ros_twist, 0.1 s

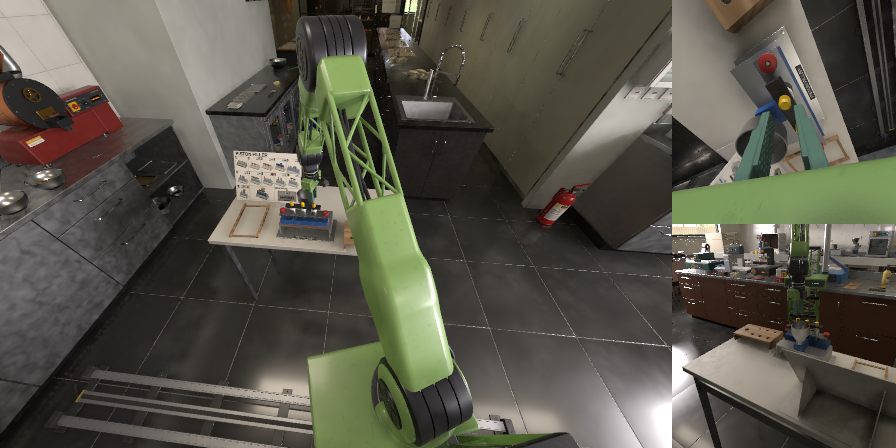R 861 126 239, 0 0 -100, -85 53 0, 27. Base. Camera 19 179 938, 68 -13 -72, -19 -98 0

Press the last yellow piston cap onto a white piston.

twist: {linear: {x: 0.003, y: -0.001, z: 0.004}, angular: {x: 0.01, y: -0.02, z: 0.00}}
gripper: {position: 0.024}
cmd_vel: {linear: {x: 0.000, y: 0.000}, angular: {z: 0.00}}
